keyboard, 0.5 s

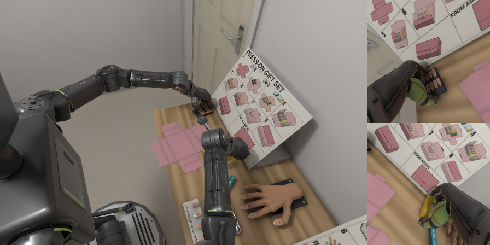R 167 689 401, 0 100 0, 89 0 46, 44, tips 15 6 124, 15 86 125, 6 44 63, -10 43 56, -22 42 51. L 76 732 687, 0 100 0, -91 0 -41, 49, tips 15 -6 125, 15 -94 127, 6 -44 71, -10 -40 63, -21 -39 57. Base. Camera 1548, -1 77 64, 100 2 0

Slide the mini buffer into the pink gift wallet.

R> x15 L> r14 x15 index 0 1 0 middle 0 0 -5 ring 0 0 -3 little 0 0 -4
